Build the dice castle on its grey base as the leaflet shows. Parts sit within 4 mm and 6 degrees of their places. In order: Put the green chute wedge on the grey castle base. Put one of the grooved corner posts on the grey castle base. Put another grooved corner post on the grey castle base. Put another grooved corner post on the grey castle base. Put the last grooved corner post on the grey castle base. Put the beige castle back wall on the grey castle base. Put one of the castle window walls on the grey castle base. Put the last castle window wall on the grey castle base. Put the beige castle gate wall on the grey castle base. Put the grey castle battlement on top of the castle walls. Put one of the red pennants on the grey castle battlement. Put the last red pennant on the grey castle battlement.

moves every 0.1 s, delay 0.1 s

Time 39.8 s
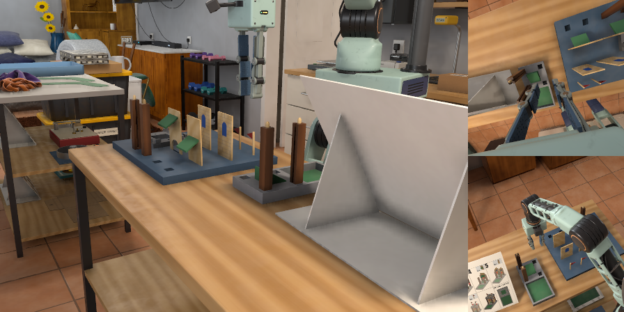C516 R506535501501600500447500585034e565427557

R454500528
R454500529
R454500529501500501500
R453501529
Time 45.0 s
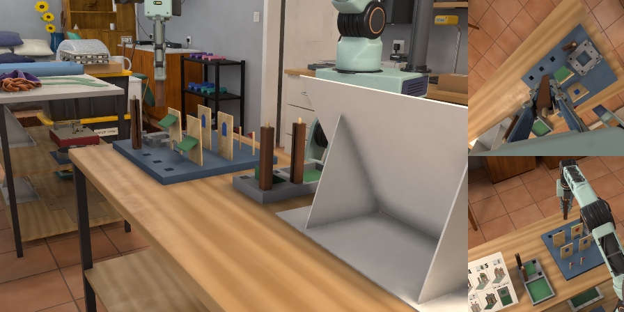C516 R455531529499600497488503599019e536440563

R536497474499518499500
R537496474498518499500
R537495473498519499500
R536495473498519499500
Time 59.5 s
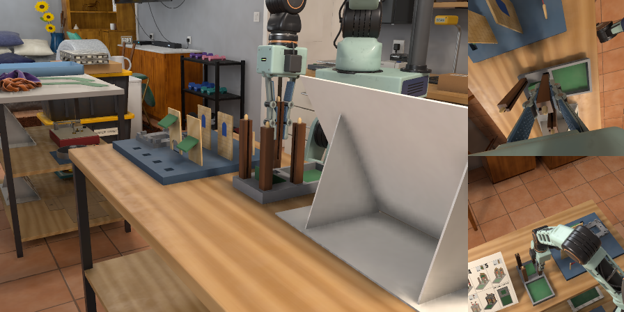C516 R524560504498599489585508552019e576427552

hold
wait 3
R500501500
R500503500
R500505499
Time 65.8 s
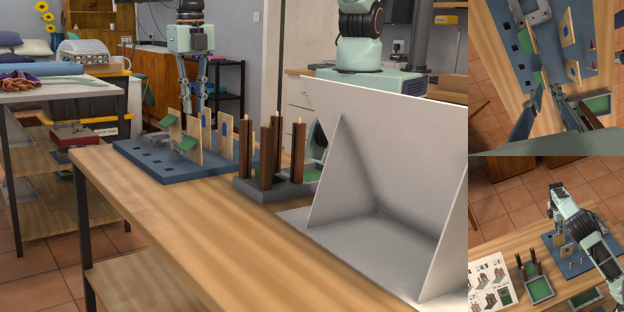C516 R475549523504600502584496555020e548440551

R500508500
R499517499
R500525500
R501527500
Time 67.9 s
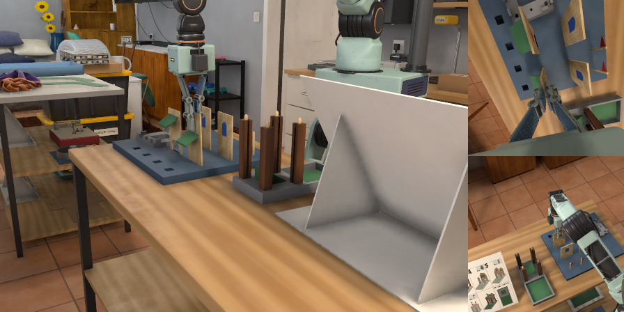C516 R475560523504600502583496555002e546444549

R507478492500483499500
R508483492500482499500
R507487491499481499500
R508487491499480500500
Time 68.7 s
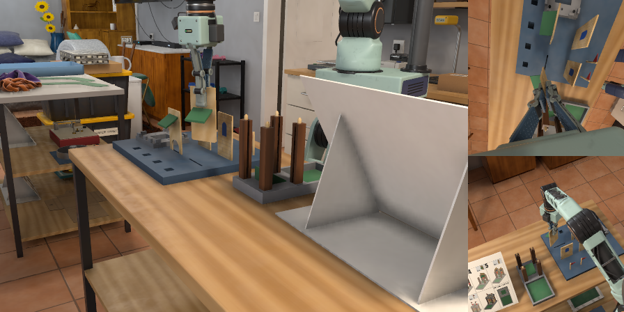C516 R481544516502600503544496590002e551436554

R507491492499481500500
R508491491500481500500
R508491492500481500500
R507491491499481500500
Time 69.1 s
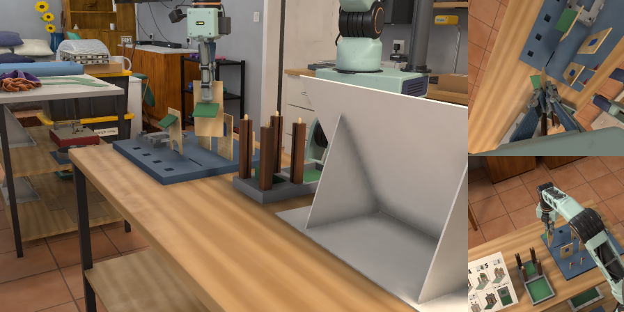C516 R485540512502600503517497598002e553434555

R507490491499482499500
R507490492500481499500
R508491491500481500500
R508491490499481500500
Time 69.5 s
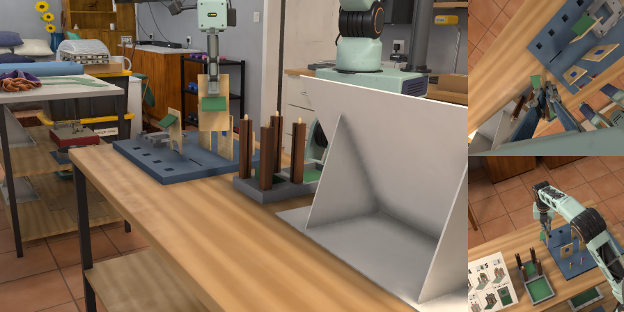C516 R488536508502600503488498599002e553432557

R508491490499481500500
R508491491500481500500
R508491492500481500500
R508491491500481500500
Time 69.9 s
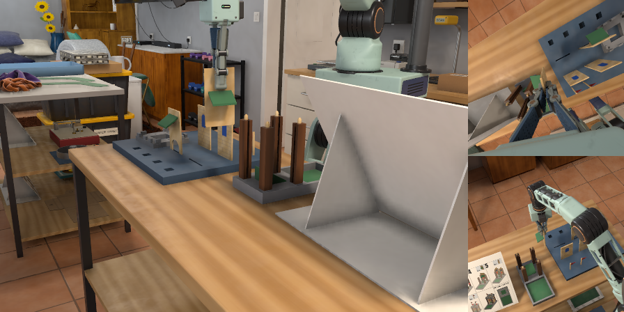C516 R492532504501600502461498592002e555431558

R507491492500481500500
R508491492499481500500
R508491492499481500500
R508491492500481499500
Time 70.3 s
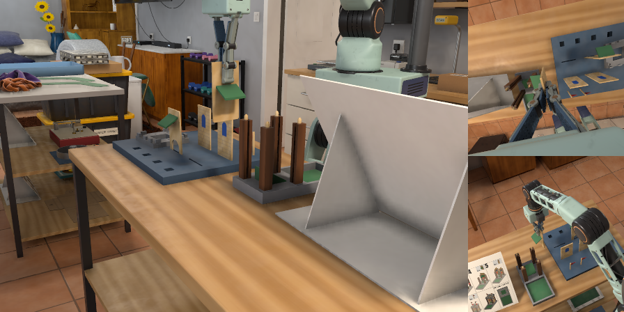C516 R496528500500600502436499577002e556430559

R507491492500481499500
R507491492500481500500
R508490493500481500500
R509490491499481500500
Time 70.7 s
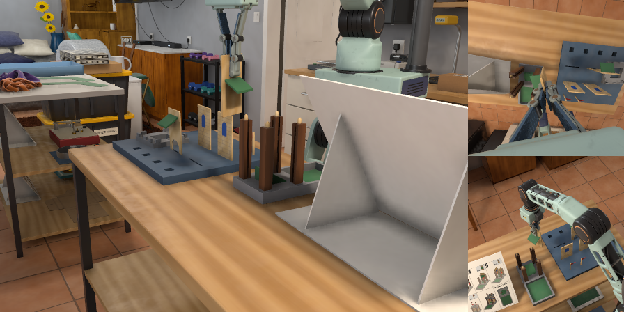C516 R499524497500600502417499555002e556429560

R507491491499481500500
R507491491500481500500e504499498
R507491491500481500500e504500497
R508492491500481500500
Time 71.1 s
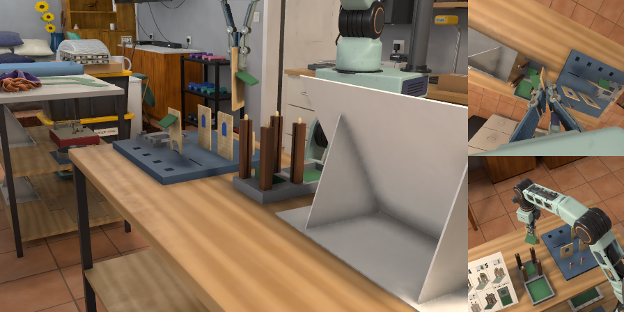C516 R503520494500600501405499532002e557428560

R507493491500481500500
R507494491499481500500
R507495491499481500500
R507495491500481500500
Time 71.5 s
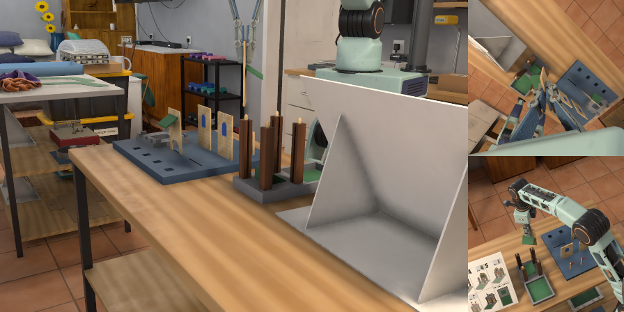C516 R506517490499600501400499504002e558428559

R508497492500481500500
R508499492500481500500
R508501493500481500500
R508504492500482500500
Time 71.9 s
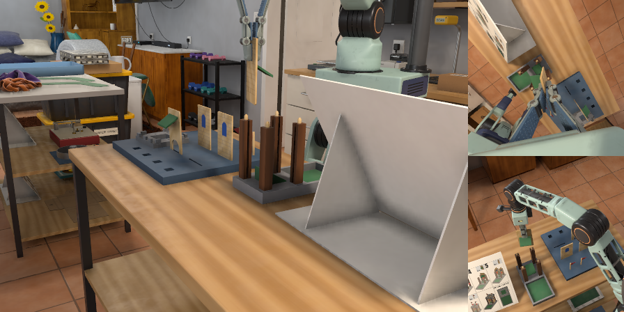C516 R510515486499600500404499472002e558429559

R506511493499484500500
R505517494499487500500
R502519497500493500500
R501517499
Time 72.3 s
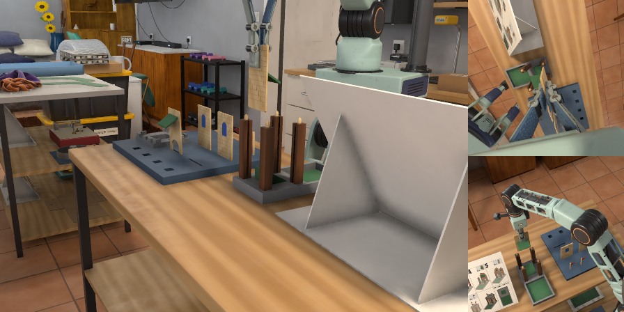C516 R513519484499600499413499451002e557430558

R500510500
R500504500
R500500500
hold
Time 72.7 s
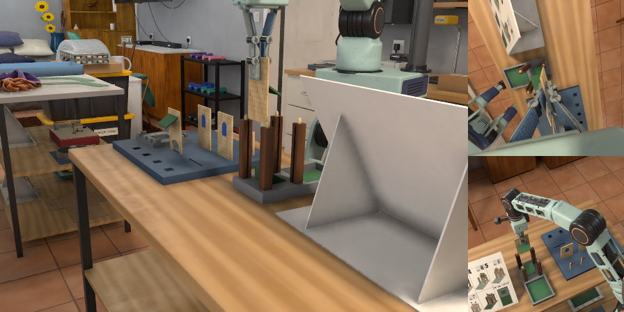C516 R513525483499600499415499448002e556431557

hold
R500500500500499500500
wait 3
R499501500
R499503500499500500500
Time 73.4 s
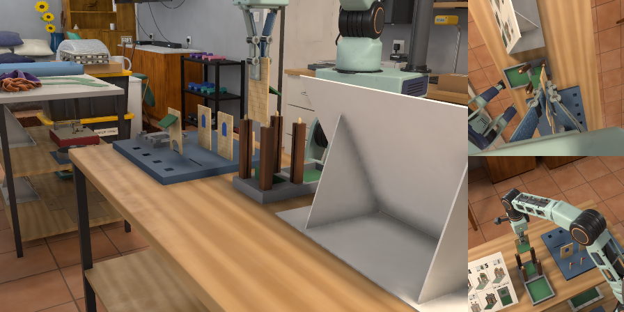C516 R513525483499600499415499447002e556431557

R499504501
R500503501
R501504500
R501505499
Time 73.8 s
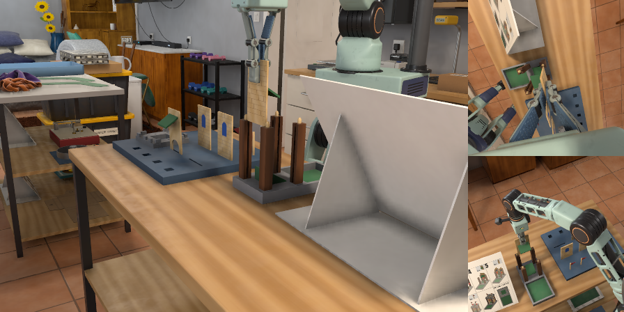C516 R513526483499600499415498447002e556431557

R501505499
R500505500
hold
hold
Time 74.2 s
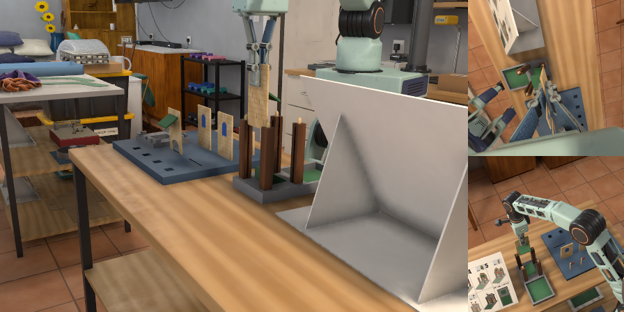C516 R513528483499600499415498447002e556431556

hold
R500506500
R500514500
R500522501
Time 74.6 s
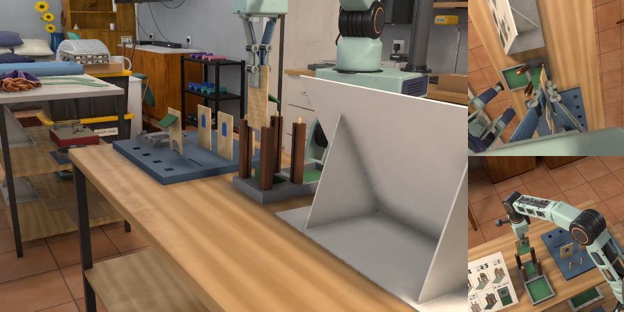C516 R513529483499600499415498447002e555432556

R500526501
R500528500499500501500
R500528500
R500526500
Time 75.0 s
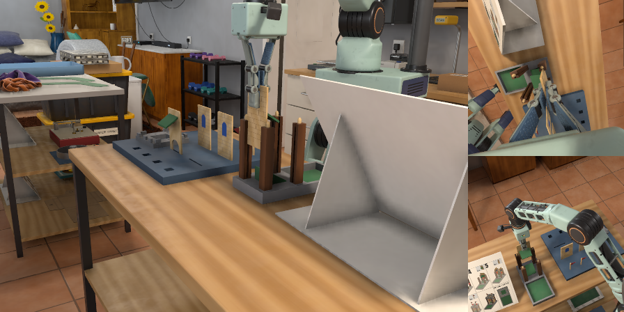C516 R513538483499600499415498447002e554434554

R500525500
R500523500
R500520500
R501518500
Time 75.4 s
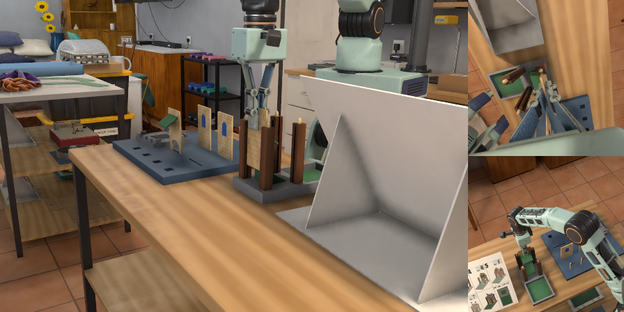C516 R513551483498600498415498447002e552437552

R500514499
R500510499
R500507499
R501504499
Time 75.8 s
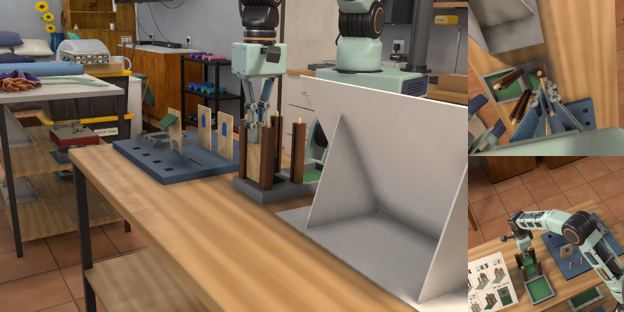C516 R513557483498600498415497447002e551440550

hold
hold
R500500500500500500500
hold
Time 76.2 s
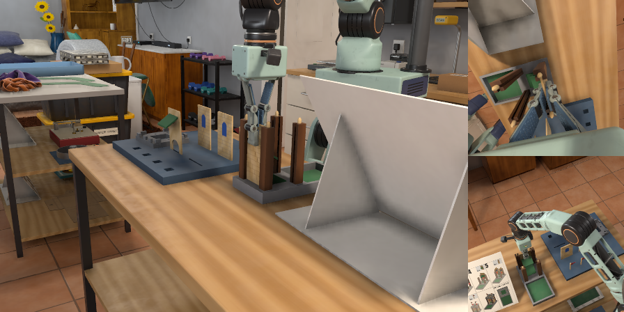C516 R513558483498600498415497447002e551440549

hold
hold
R500500500500500500514
R500500500500500500510
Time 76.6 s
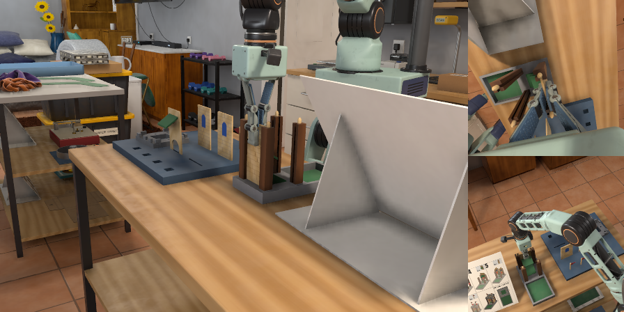C516 R513558483498600498415497447002e551440549

hold
hold
hold
hold
R500489500500500499500
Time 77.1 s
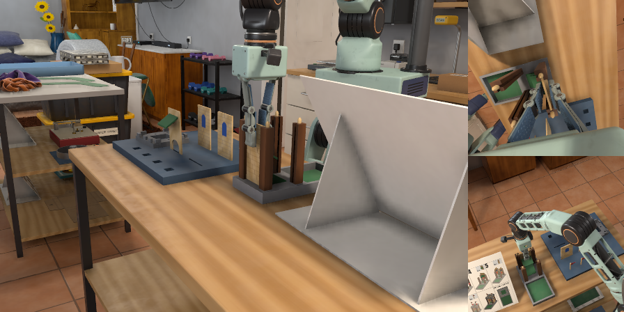C516 R513558483498600498415497447016e551440549

R500477500500500499504
R500463501
R500457505
R494464522
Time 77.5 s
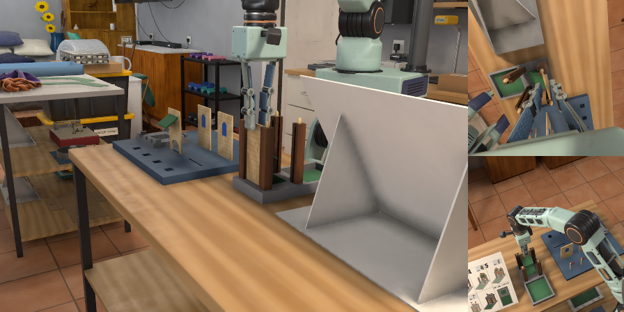C516 R513547484498600498415498447020e552437552

R487478540
R482492551500499499500
R483500551
R484506552
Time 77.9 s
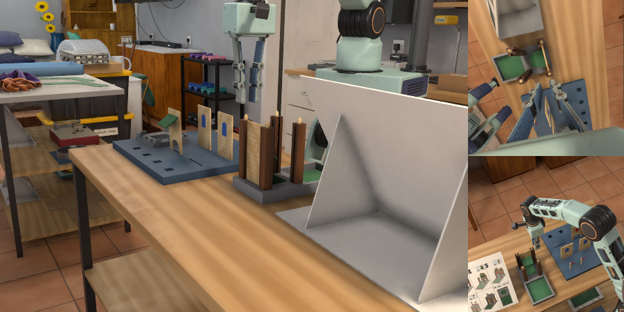C516 R507538501499600498416497446020e554427564

R485507552501500500500
R484508550502499500500
R484509546
R486511539
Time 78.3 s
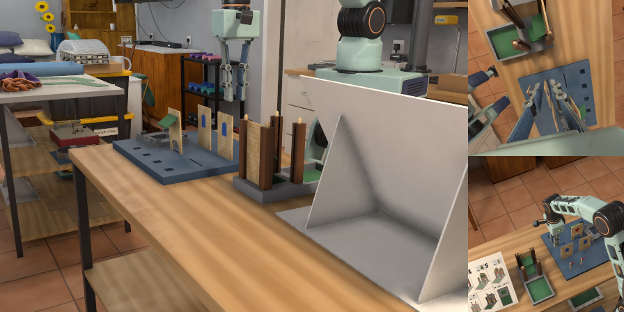C516 R500542522499600498416498445020e553423574

R490513531
R494515520
R497516511
R499510504
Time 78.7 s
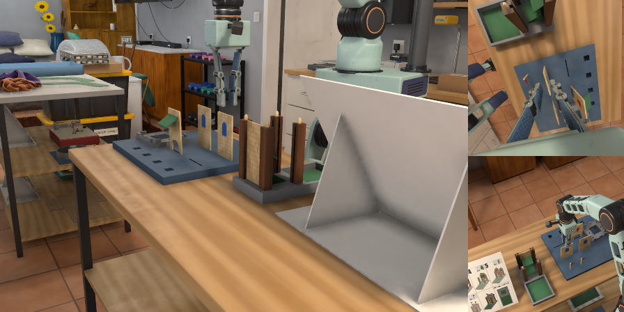C516 R496548534499600499416498445020e550422579

hold
hold
hold
hold
R499506500
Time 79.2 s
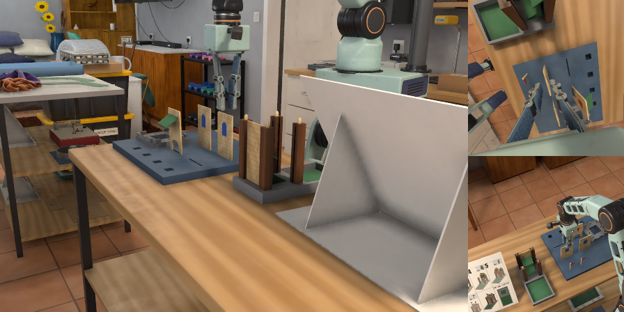C516 R496549535499600499416499445020e549423578

R498513500
R499521500
R500525500
R500525500
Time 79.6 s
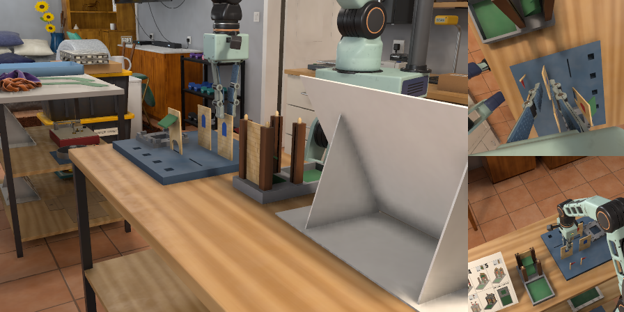C516 R495556535499600499416499445020e547425577

R500523500
R500519500
R500514499
R500507499
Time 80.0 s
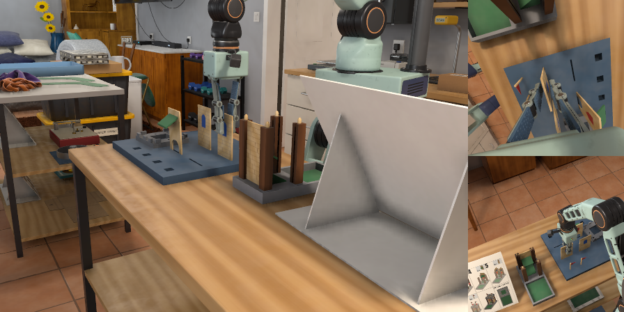C516 R495564535499600499416499445020e542429574

hold
R500500500
R500500500500500500480
hold
hold
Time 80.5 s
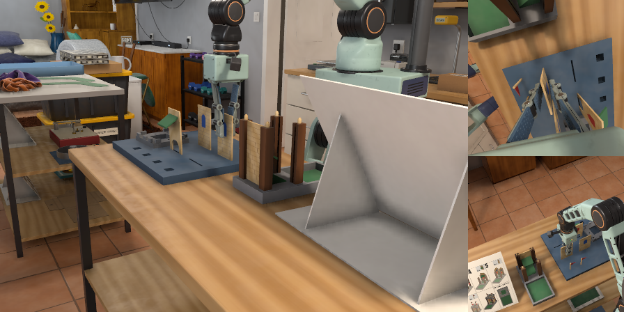C516 R495566535499600499416499445019e542430573

hold
hold
hold
hold
